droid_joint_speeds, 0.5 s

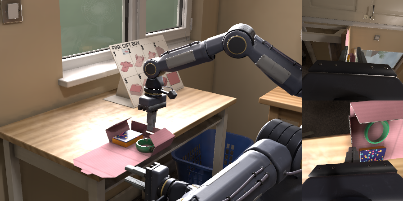R joints -29 67 -29 55 12 66 -170, 616 -27 45, 0 7 -100, 0 100 7, 1. L joints 78 81 42 130 -50 -68 25, 472 267 30, 100 0 0, 0 0 100, 27. Torso joints 428. Base. Camera -176 1061 609, 56 -76 -32, -80 -60 3

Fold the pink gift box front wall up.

[0.00, 0.00, 0.00, 0.00, 0.00, 0.00, 0.00, 0.85, 0.00, 0.00, 0.00, 0.00, 0.00, 0.00, 0.00, 0.75, 0.000, 0.000, 0.000, 0.000]
